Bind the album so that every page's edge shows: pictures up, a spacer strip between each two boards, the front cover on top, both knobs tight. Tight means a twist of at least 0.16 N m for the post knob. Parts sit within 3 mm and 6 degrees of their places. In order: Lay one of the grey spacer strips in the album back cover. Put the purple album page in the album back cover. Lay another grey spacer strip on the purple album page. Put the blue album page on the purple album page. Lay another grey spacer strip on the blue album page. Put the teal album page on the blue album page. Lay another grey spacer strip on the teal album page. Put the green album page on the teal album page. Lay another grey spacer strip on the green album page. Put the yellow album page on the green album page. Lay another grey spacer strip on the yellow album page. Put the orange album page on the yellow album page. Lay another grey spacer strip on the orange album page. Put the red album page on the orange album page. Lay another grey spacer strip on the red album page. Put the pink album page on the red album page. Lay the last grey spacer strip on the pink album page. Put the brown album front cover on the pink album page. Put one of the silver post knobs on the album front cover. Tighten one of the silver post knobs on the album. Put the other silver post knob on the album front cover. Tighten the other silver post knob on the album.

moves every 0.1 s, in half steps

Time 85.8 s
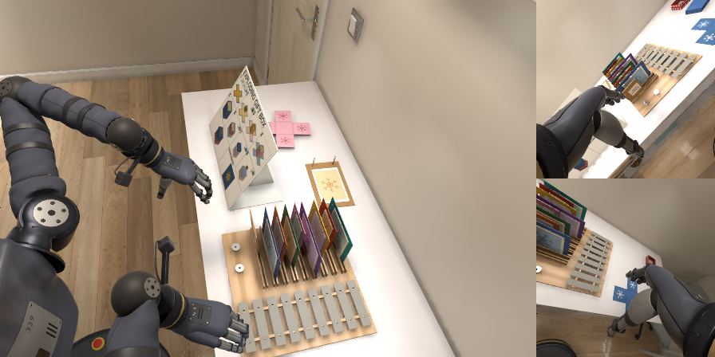C551 R485685302500600500600500495096t515488623i521606624m504606625r487607622l472604602e466637222 L459686382500600500400500505096t515512623i521394624m504394625r487393622l472396602e363641419

hold
R500494500 L500494500
R500482500e500482500 L500482500e500482500
R500466500e500466500 L500466500e500464500
R499454498e500456500 L500454500e500456500
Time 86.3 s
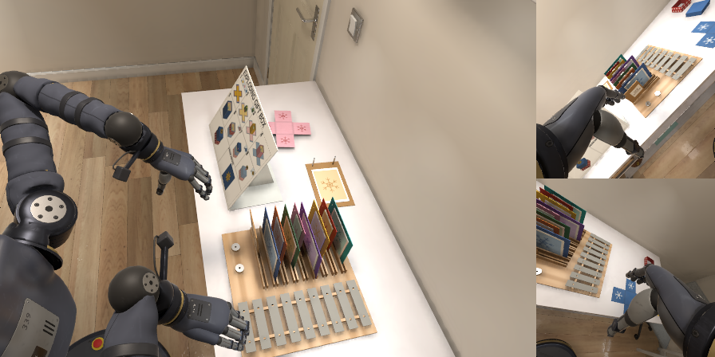C551 R485679302500600500600500495096t515488623i521606624m504606625r487607622l472604602e466633222 L459680382500600500400500505096t515512623i521394624m504394625r487393622l472396602e363638419

R499448498e498454501 L498448499e500458500
R500450500e498454501 L499450498e500458500
R500458500e500458500 L500458500e500460500
R500460500e500460500 L500460500e500460500
R500460500e500460500 L500460500e500460500
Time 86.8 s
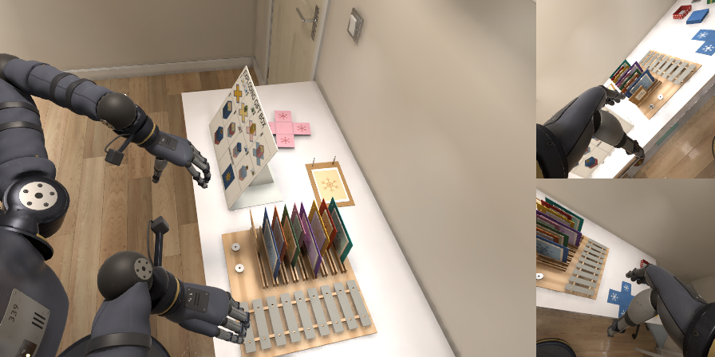C551 R485667302500600500600500495096t515488623i521606624m504606625r487607622l472604602e465622222 L459668382500600500400500505096t515512623i521394624m504394625r487393622l472396602e363627419

R500462500e500460500 L500462500e500460500
R499470498e502464499 L500470500e500460500
hold
R500498500
L500500500
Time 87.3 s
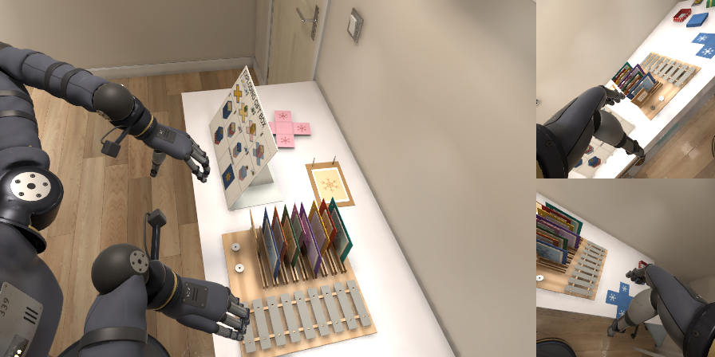C551 R485662302500600500600500495096t515488623i521606624m504606625r487607622l472604602e466615222 L459663382500600500400500505096t515512623i521394624m504394625r487393622l472396602e363619419

hold
hold
hold
R498500501
R496502501503500503500
R491506505506500507500
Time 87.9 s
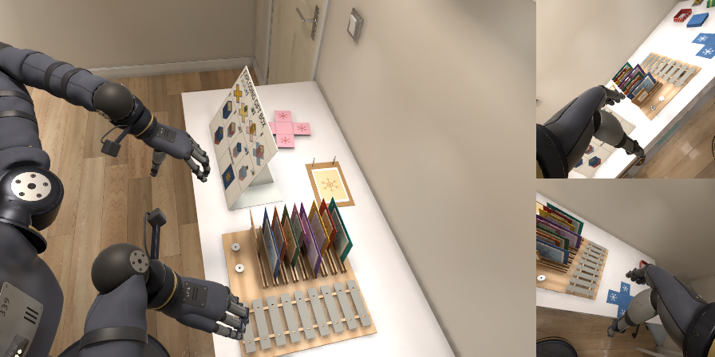C551 R484662302499600501600501495096t515488623i521606624m504606625r487607622l472604602e466615222 L459663382500600500400500505096t515512623i521394624m504394625r487393622l472396602e363620419

R486510508509500510500
R481514514513498515500
R476516518514498519500
R470516519518498524500
R463516522523500527500e507528488
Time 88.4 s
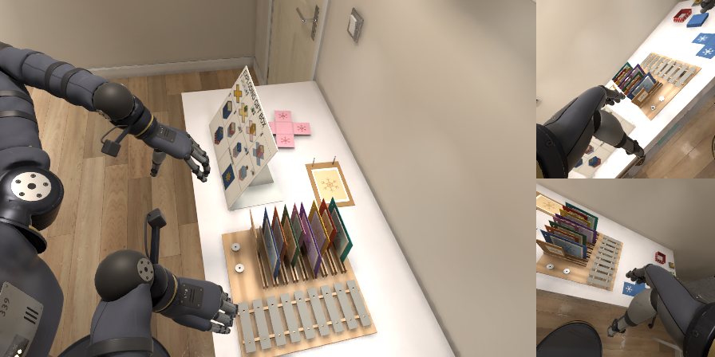C551 R477666307482597514598519498096t515488623i521606624m504606625r487607622l472604602e467621220 L459663382500600500400500505096t515512623i521394624m504394625r487393622l472396602e363620419

R459516523526500530500
R454512526527500534500
R450510527528502540500 L499500498
R446502529531504543500
R444494529535506548500
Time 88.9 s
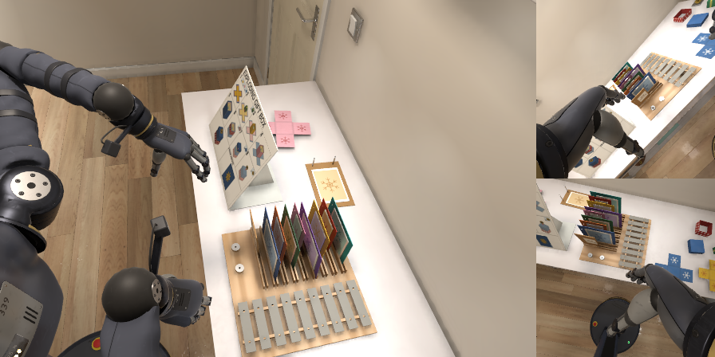C551 R463668315452578539586551505096t515488623i521606624m504606625r487607622l472604602e469633216 L459663382500600500400500505096t515512623i521394624m504394625r487393622l472396602e363619419

R441484528536508552500e500558479
R443474525537508556500
R448462522540510559500
R455450517540512563500
R464440511541514567500
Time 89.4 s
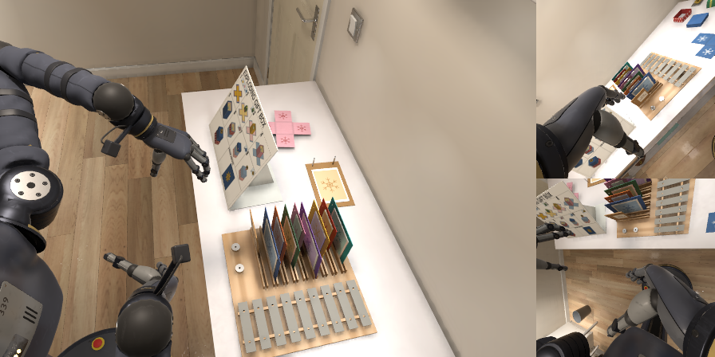C551 R448656323428525565550584523096t515488623i521606624m504606625r487607622l472604602e468651211 L459663382500600500400500505096t515512623i521394624m504394625r487393622l472396602e363619419

R474432504541516574500e479578473
R488426493540516578500
R507420481540518580500
R524420470540518584500
R541426456538518587500
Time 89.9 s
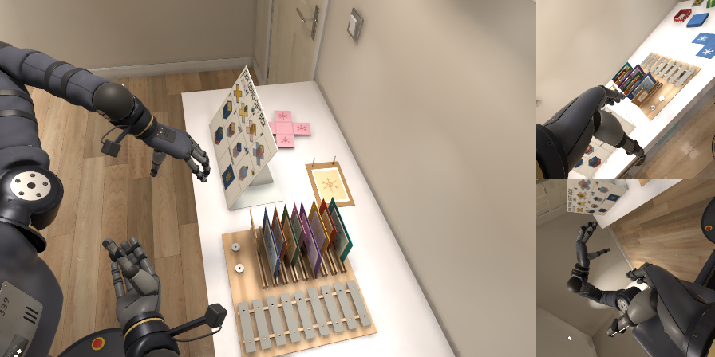C551 R450633319450451571490585552096t515488623i521606624m504606625r487607622l472604602e460672204 L459663382500600500400500505096t515512623i521394624m504394625r487393622l472396602e363619419

R559434445539520591500
R576446434538520593500e437578469
R591462421537518596500
R602482409537516597500
R608508399538516599500
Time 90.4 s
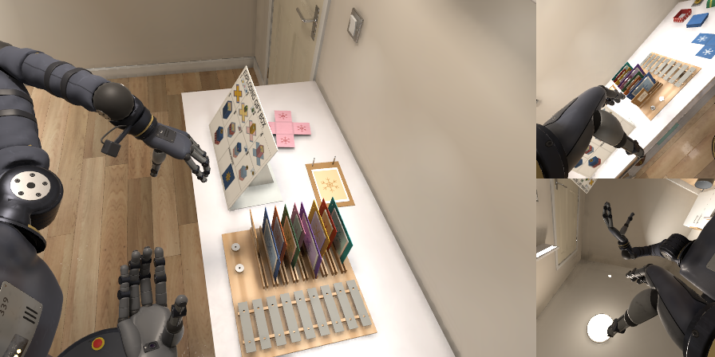C551 R475621297524417550447532579096t515488623i521606624m504606625r487607622l472604602e444692196 L459663382500600500400500505096t515512623i521394624m504394625r487393622l472396602e363619419

R610534392538516601500e410560472
R604558388538516601500
R597584384538514601500
R586606381540512605500
R569612388544508606500
